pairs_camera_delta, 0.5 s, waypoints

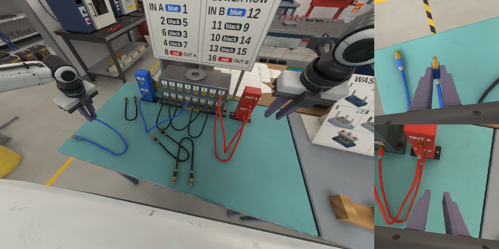R 297 -35 429, 8 37 92, 96 22 -18, 25. L -449 -36 585, -28 49 82, 39 -72 57, 15. Base. Head 10 52. Camera 1364, 0 -62 -79

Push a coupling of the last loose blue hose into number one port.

R: position x=+0 y=+0 z=+0 | L: position x=+111 y=-69 z=-17 rotation rx=+0.4 ry=+21.3 rz=+27.3 grip=-15 | head pan=+0.0 tilt=-0.1
